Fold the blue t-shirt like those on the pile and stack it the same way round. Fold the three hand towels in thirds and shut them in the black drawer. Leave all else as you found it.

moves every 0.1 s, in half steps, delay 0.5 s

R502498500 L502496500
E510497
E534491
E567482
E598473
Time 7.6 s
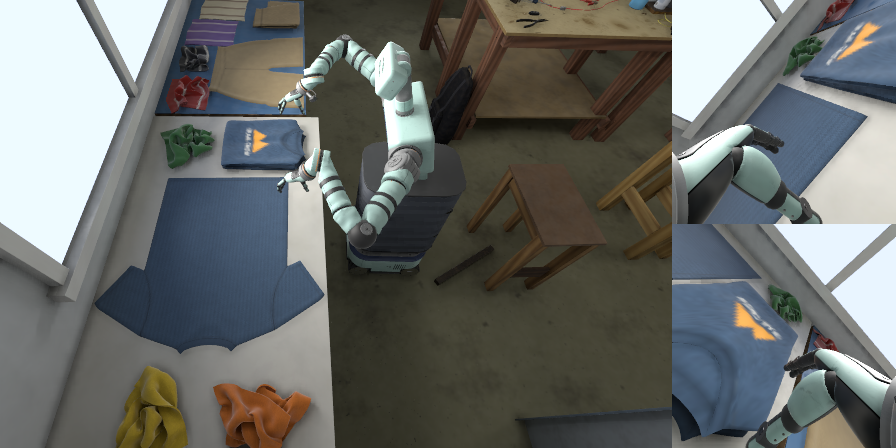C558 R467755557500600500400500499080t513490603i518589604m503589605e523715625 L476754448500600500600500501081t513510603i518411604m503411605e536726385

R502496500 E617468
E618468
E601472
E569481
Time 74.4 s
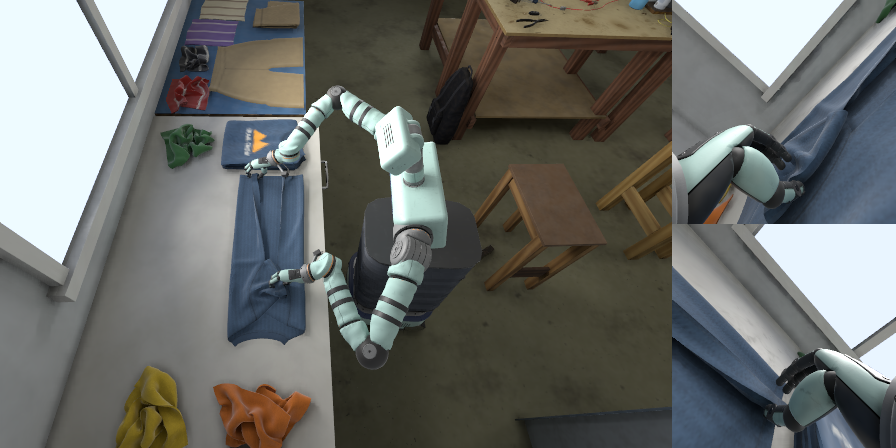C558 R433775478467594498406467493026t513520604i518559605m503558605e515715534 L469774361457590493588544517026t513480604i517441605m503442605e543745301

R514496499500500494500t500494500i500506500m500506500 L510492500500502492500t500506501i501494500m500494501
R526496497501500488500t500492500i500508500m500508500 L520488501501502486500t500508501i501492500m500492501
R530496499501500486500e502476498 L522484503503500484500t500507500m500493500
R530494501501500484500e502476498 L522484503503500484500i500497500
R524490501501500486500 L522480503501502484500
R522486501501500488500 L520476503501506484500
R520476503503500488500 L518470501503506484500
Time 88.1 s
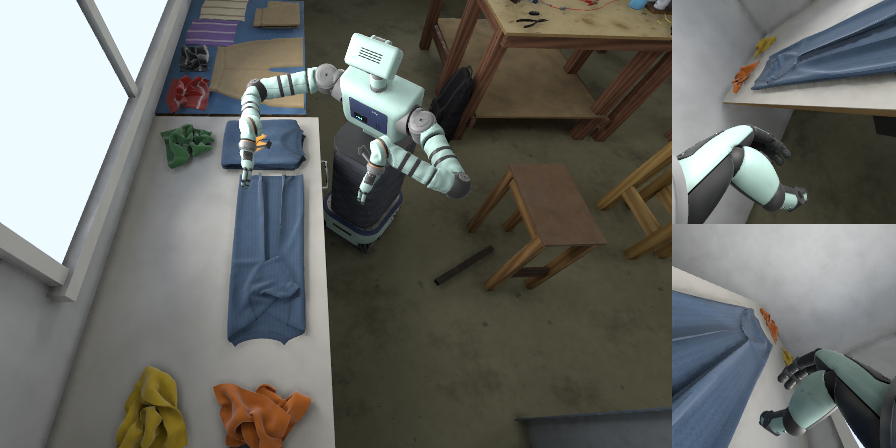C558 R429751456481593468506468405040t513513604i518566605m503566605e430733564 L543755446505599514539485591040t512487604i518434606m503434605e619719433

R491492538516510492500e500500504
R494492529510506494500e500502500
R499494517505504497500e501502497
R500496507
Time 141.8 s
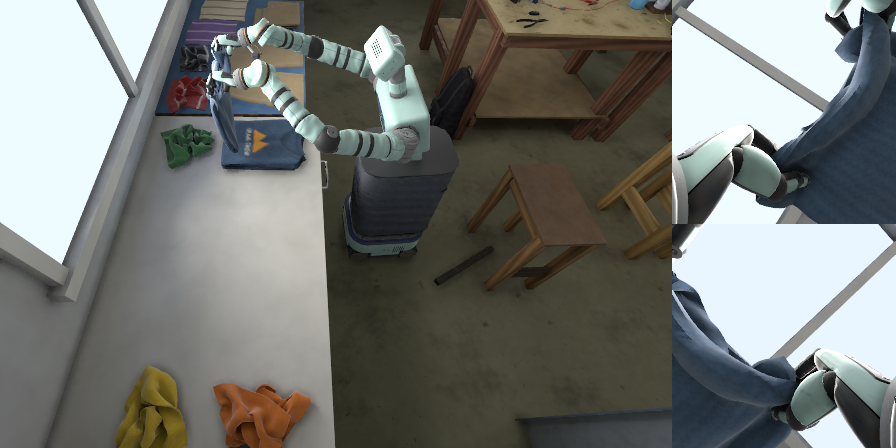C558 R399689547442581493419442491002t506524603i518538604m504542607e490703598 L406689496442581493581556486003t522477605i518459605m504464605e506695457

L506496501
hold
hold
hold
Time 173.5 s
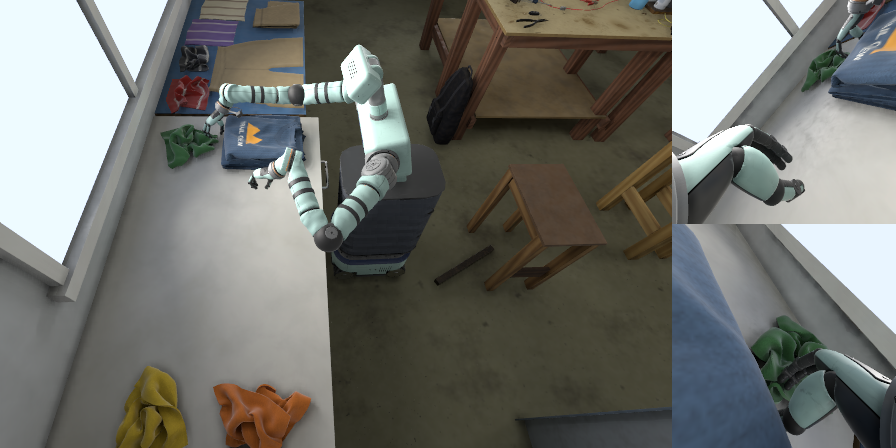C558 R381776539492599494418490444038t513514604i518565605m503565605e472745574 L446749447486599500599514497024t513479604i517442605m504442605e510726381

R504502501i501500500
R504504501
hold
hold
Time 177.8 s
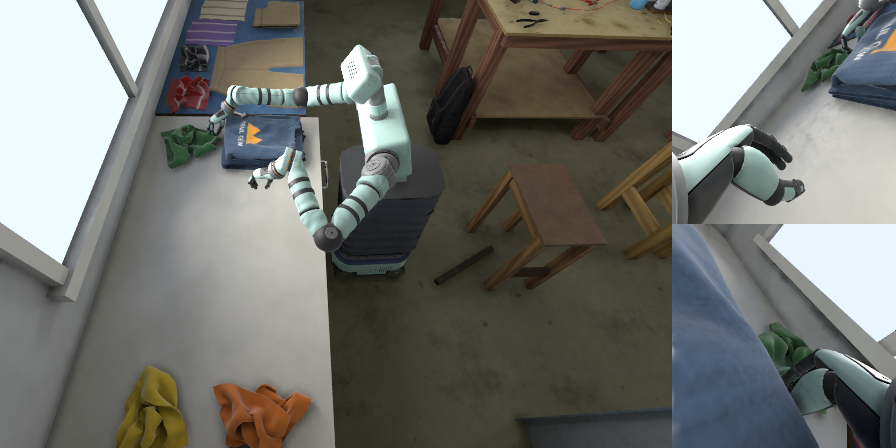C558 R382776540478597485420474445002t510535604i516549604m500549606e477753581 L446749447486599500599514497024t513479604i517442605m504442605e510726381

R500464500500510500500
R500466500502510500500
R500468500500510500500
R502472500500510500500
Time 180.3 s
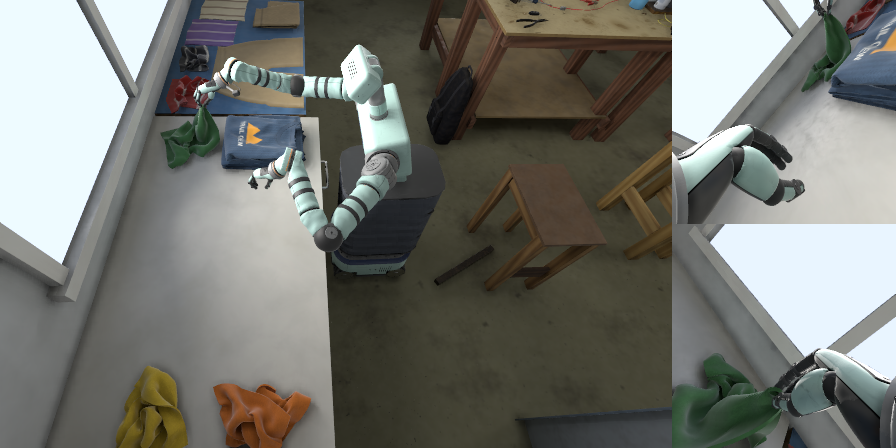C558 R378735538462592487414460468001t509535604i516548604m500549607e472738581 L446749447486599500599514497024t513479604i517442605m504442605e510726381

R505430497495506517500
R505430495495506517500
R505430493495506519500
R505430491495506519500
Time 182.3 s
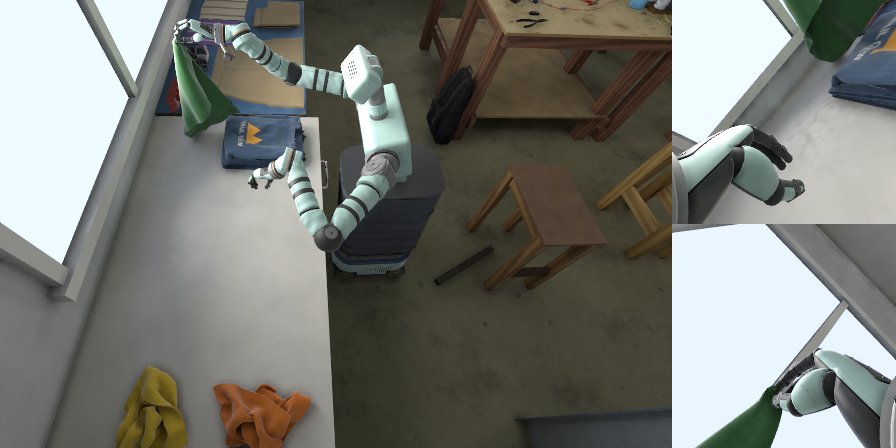C558 R380662530412547488454412493001t509536604i516548604m499550607e468715570 L446749447486599500599514497024t513479604i517442605m504442605e510726381

R510446498497502518500
R509448497497502518500
R509448495498502516500
R511450496498502516500
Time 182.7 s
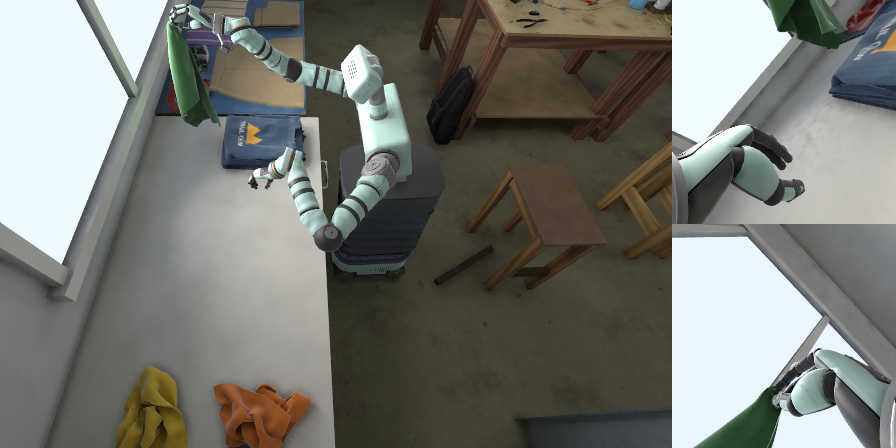C558 R381647528406532489468405496001t510536604i516548604m499550607e469707566 L446749447486599500599514497024t513479604i517442605m504442605e510726381

R511450496498504516500
R510456498498502514500
R508472499
hold
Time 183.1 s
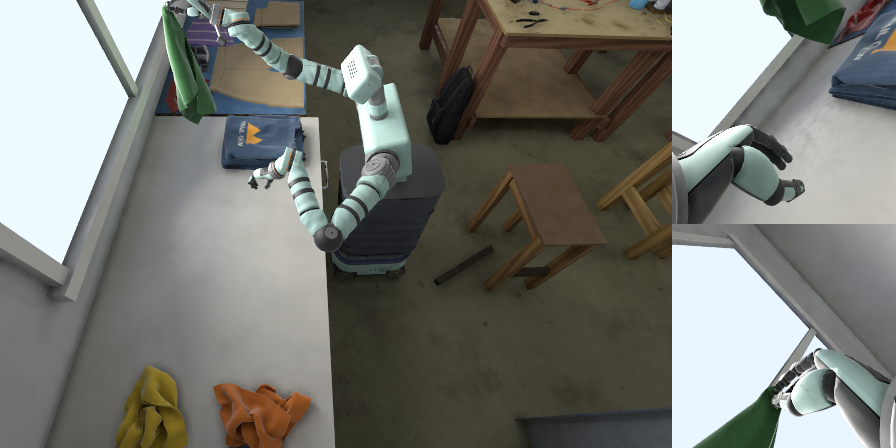C558 R382637527403521490479402497000t510536604i516548604m499549607e469703563 L446749447486599500599514497024t513479604i517442605m504442605e510726381

R503496505500502502500
hold
R504498503
hold
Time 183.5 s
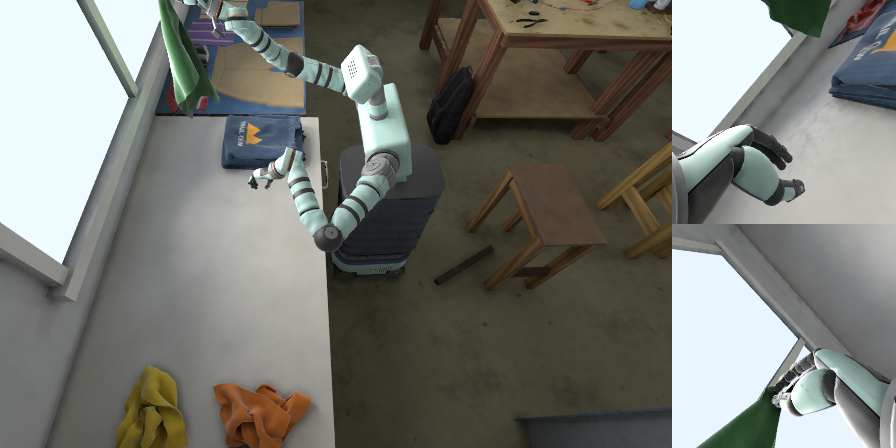C558 R383626525401510492490401499000t510536604i516549604m500549607e471698559 L446749446486599500599514497024t513479604i517442605m504442605e510726381

E498492
E493468
E486435
E480405
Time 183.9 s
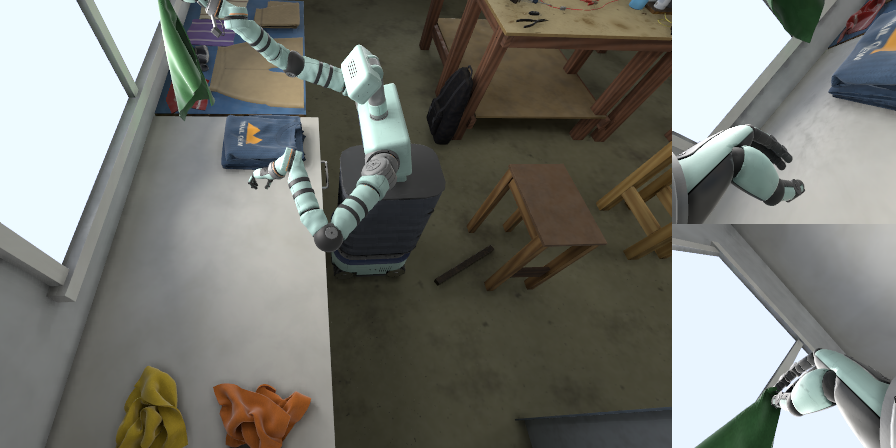C558 R383625525401509492491400499000t510536604i516548604m500548607e471697558 L446749447486599501599514497024t513479604i517442605m504442605e510726381

E476388
E477391
E482413
E489447
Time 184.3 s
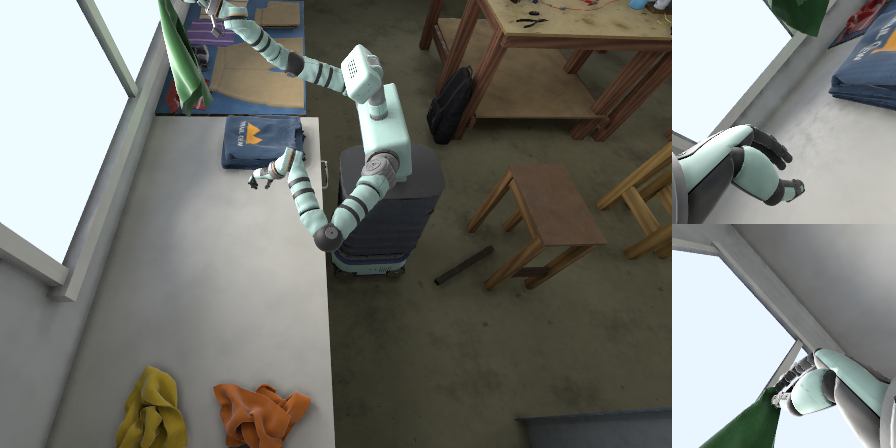C558 R383625525401509492491400499000t510536604i516548604m500548606e471697558 L446749447486599501599514497024t513479604i517442605m504442605e510726381

hold
hold
hold
hold
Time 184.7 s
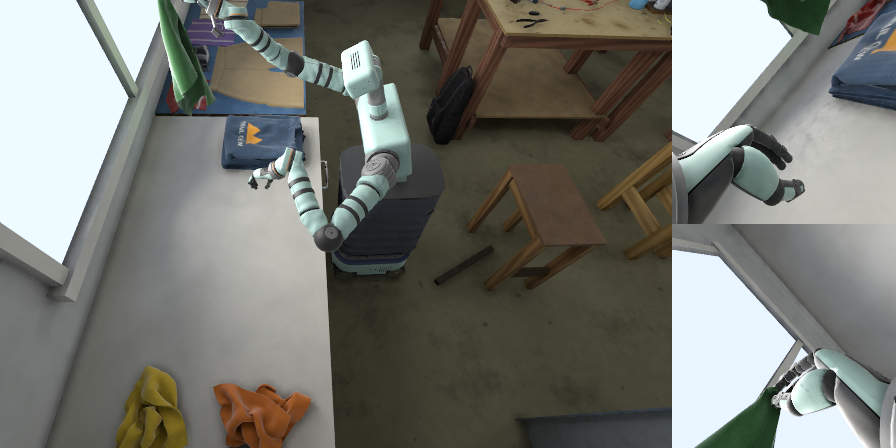C558 R383625525401509492491400499000t510536604i516548604m500548606e471697558 L446749447486599501599514497024t513479604i517442605m504442605e510726381

hold
hold
hold
hold
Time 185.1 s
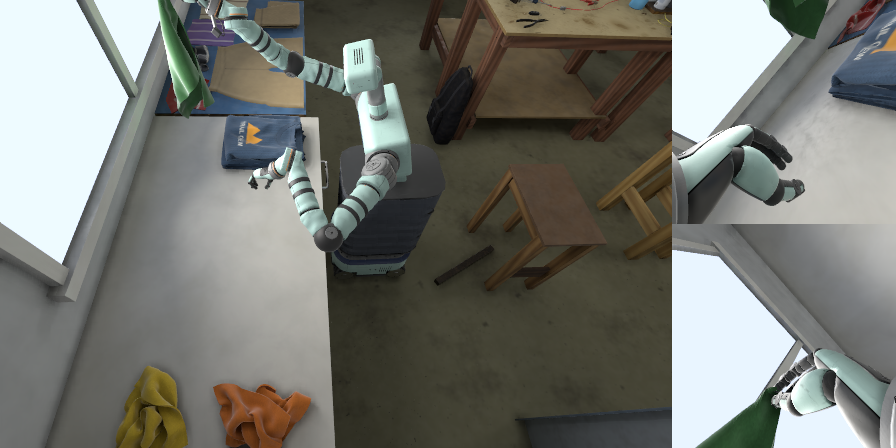C558 R383625525401509493491400499000t510536604i516548604m500548606e471697558 L446749447486599501599514497024t513479604i517442605m504442605e510726381

hold
hold
hold
hold
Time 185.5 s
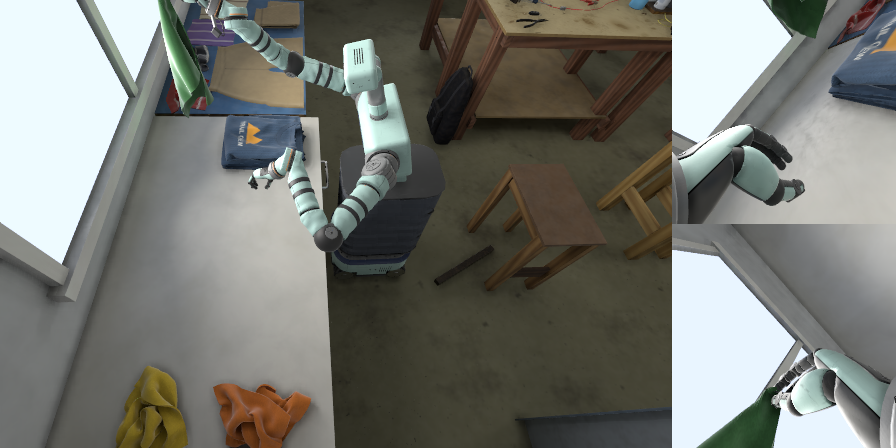C558 R383625525401509493491400499000t510536604i516548604m500548606e471697558 L446749447486599501599514497024t513479604i517442605m504442605e510726381

hold
hold
hold
hold
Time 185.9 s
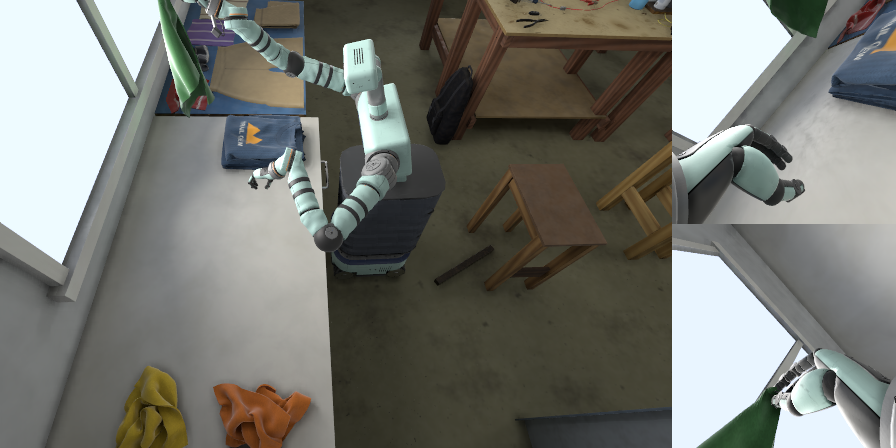C558 R383625525401509492491400499000t510536604i516548604m500548606e471697558 L446749447486599501599514497024t513479604i517442605m504442605e510726381

hold
hold
hold
hold
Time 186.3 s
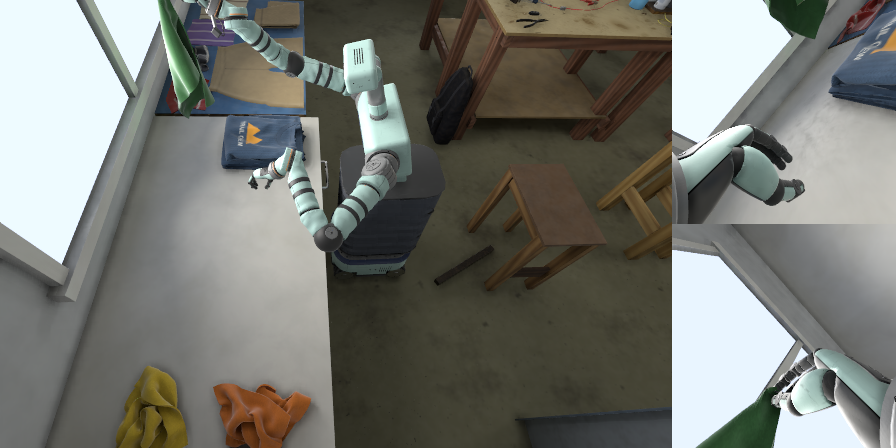C558 R383625525401509492491400499000t510536604i516548604m500548606e471697558 L446749447486599501599514497024t513479604i517442605m504442605e510726381

hold
hold
hold
hold
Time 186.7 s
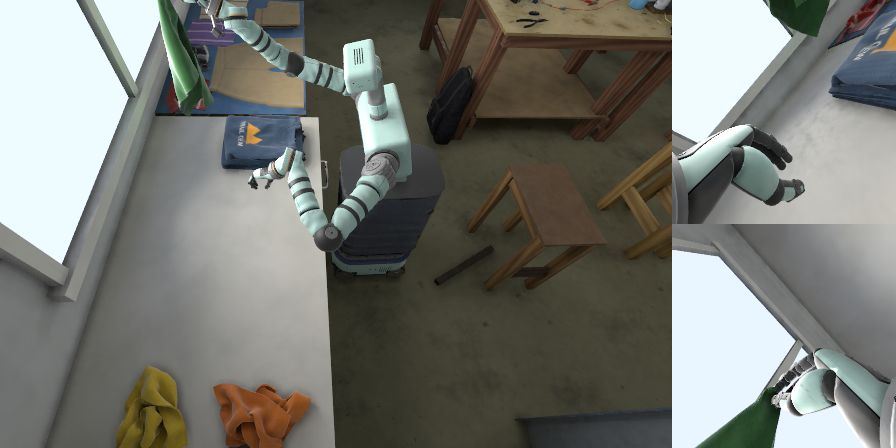C558 R383625525401509492491400499000t510536604i516548604m500548606e471697558 L446749447486599501599514497024t513479604i517442605m504442605e510726381

hold
hold
hold
hold
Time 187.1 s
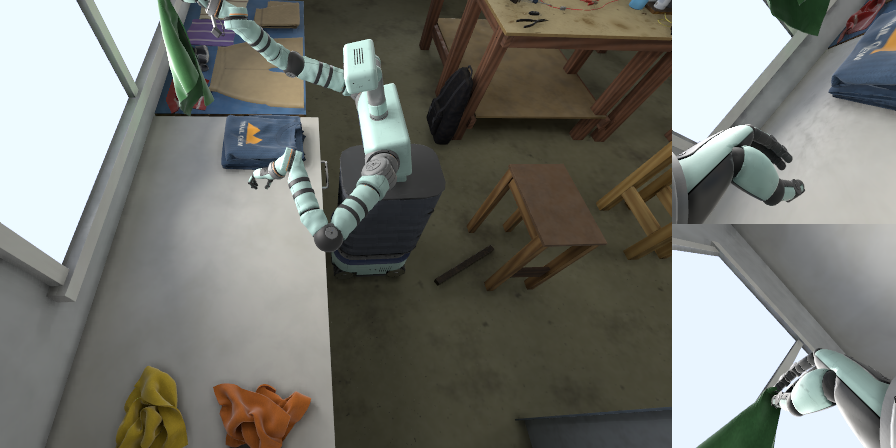C558 R383625525401509493491400499000t510536604i516548604m500548606e471697558 L446749447486599501599514497024t513479604i517442605m504442605e510726381

hold
hold
hold
hold
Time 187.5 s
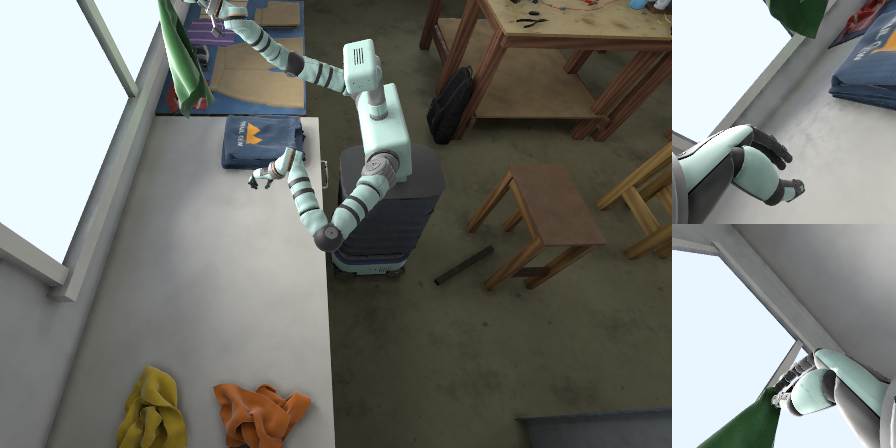C558 R383625525401509492491400499000t510536604i516548604m500548606e471697558 L446749447486599501599514497024t513479604i517442605m504442605e510726381

hold
hold
hold
hold
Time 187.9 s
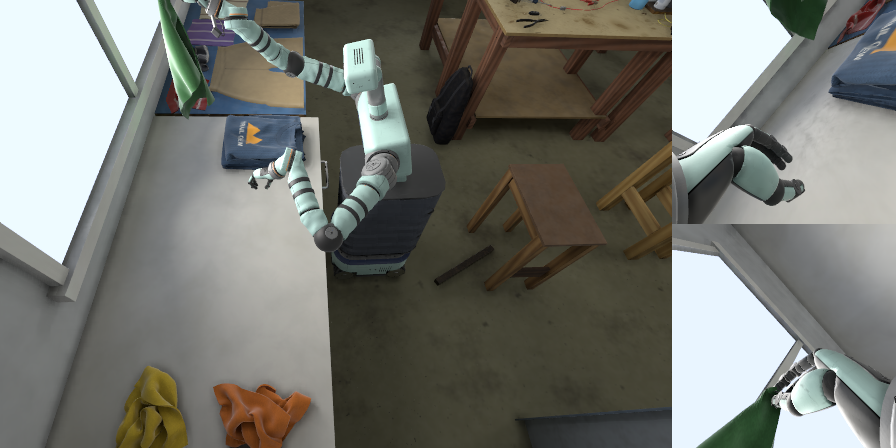C558 R383625525401509492491400499000t510536604i516548604m500548606e471697558 L446749447486599501599514497024t513479604i517442605m504442605e510726381

hold
hold
hold
B500501500
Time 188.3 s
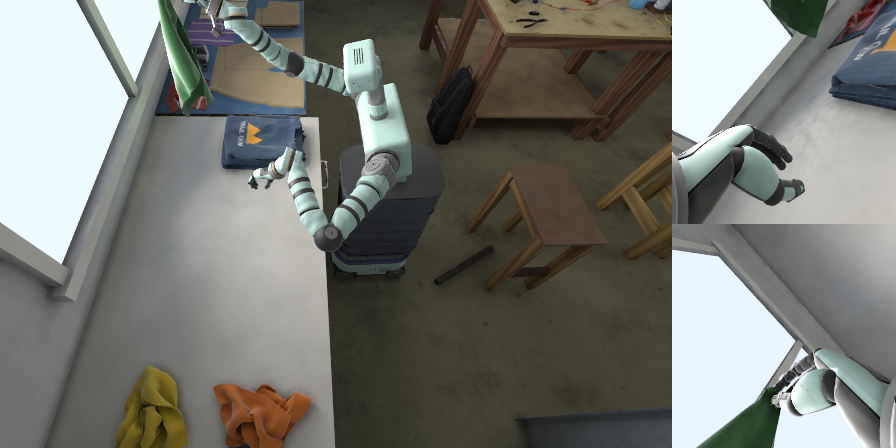C558 R383625525401509492491400499000t510536604i516548604m500548606e471697558 L446749447486599501599514497024t513479604i517442605m504442605e510726381

B499506500
B496514500
B494523500
B492533500
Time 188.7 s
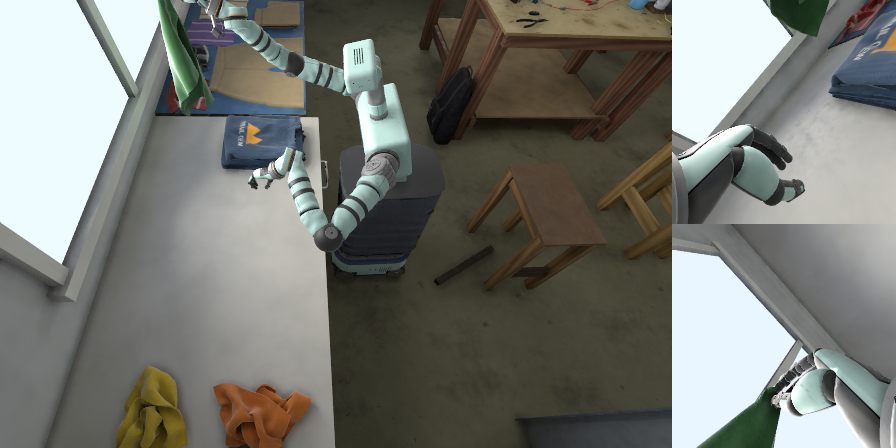C558 R383625525401509492491400499000t510536604i516548604m500548606e471697558 L446749447486599501599514497024t513479604i517442605m504442605e510726381

B490542500
B489548499
B487554499
B486559500
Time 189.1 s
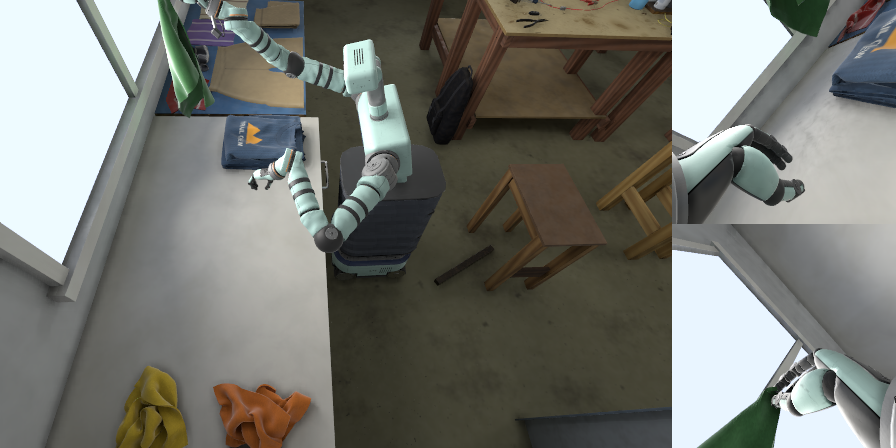C558 R383626524401509492491400500000t510536604i516548604m500548606e472697555 L447749445486599500599514497024t513479604i517442605m504442605e511726378

B485563500
B484565500
B484566500
B485565500
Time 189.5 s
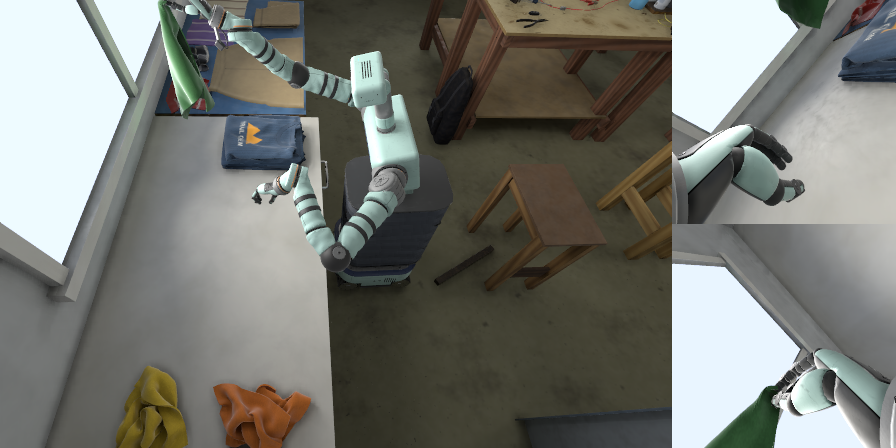C558 R390625506401509493491400499000t510536604i516548604m500548606e477697538 L453749427486599500599514497024t513479604i517442605m504442605e516726361

B485563499
B486559499
B487554500
B488547500
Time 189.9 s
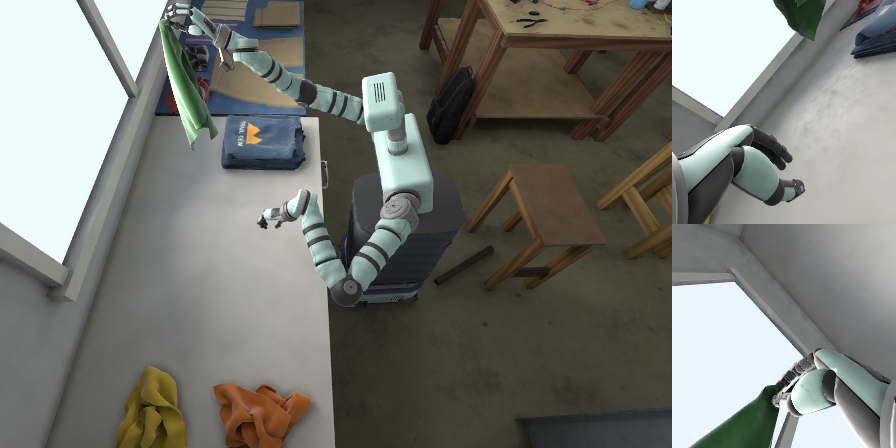C558 R398625479401509493491400499000t510536604i516548604m500548606e486697512 L461749400486599500599514497024t513479604i517442605m504442605e525726335

B490540500
B492532500
B495524500
B497514500
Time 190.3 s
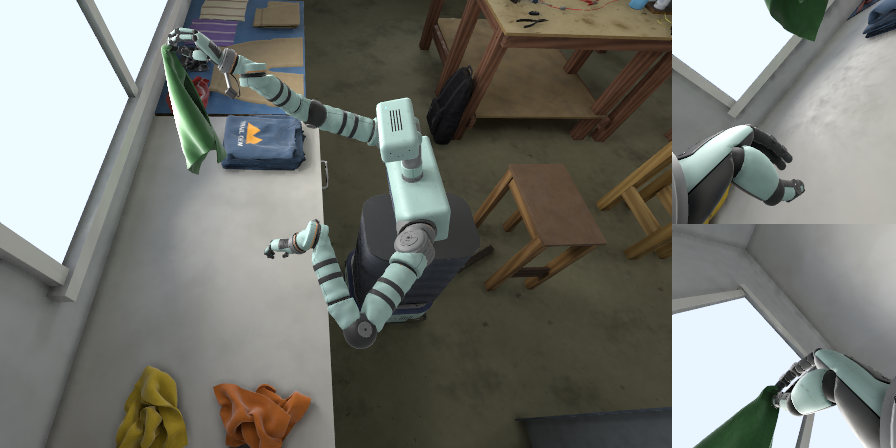C558 R407625452401509493491400499000t510536604i516548604m500548606e495697485 L470749373486599501599514497024t513479604i517442605m504442605e533726308

hold
hold
R504498510500498500500
R506496500
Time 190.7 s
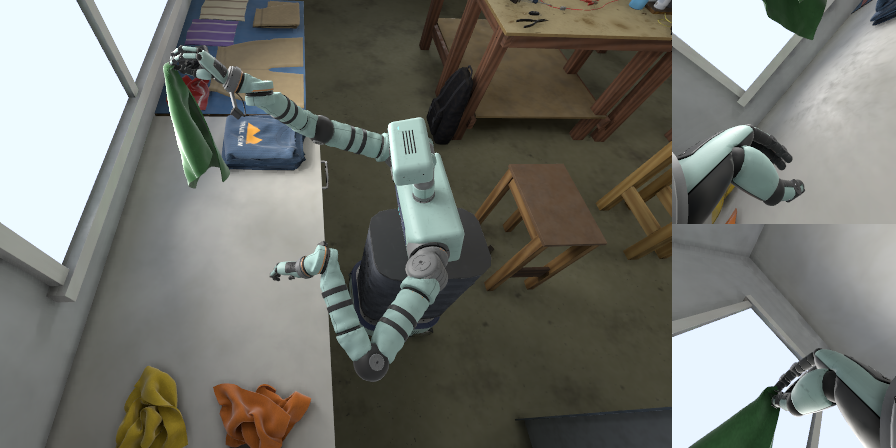C558 R414625433401509493491400499000t510536604i516548604m500548606e501697465 L477749354486599501599514497024t513479604i517442605m504442605e539726288

hold
hold
hold
hold
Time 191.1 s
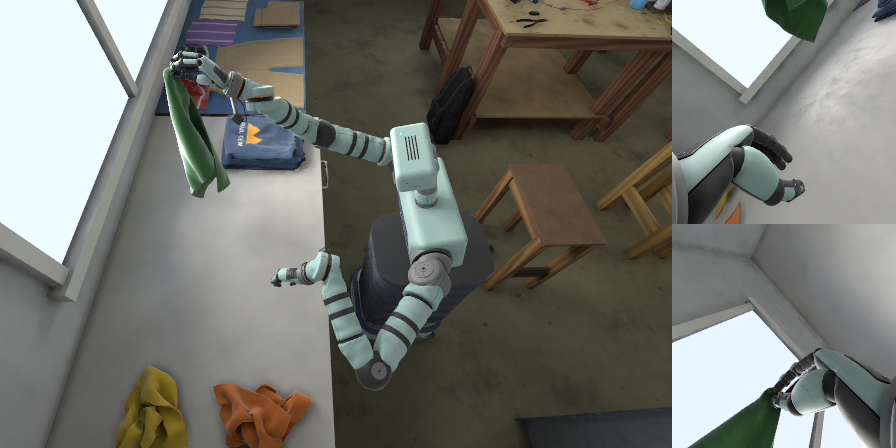C558 R414625431401509493491400499000t510536604i516548604m500548606e502697464 L477749352486599501599514497024t513479604i517442605m504442605e540726287

hold
hold
hold
R514498496 L508486502502504508500t500505500i500496500m500496500
